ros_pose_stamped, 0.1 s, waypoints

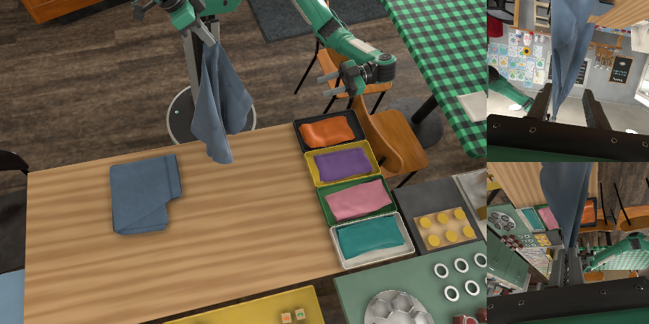R 534 -57 678, 17 50 -85, -98 7 -16, 3. L 555 305 407, -2 -98 -18, 100 -2 0, 45. Base. Camera 1132 -151 1293, -39 13 -91, 26 97 3
right_pose: {position: {x: 0.5337, y: -0.0574, z: 0.6776}, orientation: {x: -0.671, y: 0.690, z: 0.122, w: 0.244}}
right_gripper: {position: 0.0030}
left_pose: {position: {x: 0.5548, y: 0.3050, z: 0.4069}, orientation: {x: 0.548, y: 0.538, z: -0.456, w: 0.451}}
left_gripper: {position: 0.0448}
base: {forward: 0.0000, left: 0.0000, turn_left: 0.000}

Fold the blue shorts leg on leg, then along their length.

right_pose: {position: {x: 0.5312, y: -0.0685, z: 0.6813}, orientation: {x: -0.683, y: 0.690, z: 0.096, w: 0.218}}
right_gripper: {position: 0.0009}
left_pose: {position: {x: 0.5663, y: 0.2887, z: 0.3514}, orientation: {x: 0.525, y: 0.521, z: -0.479, w: 0.472}}
base: {forward: -0.0002, left: -0.0001, turn_left: 0.000}
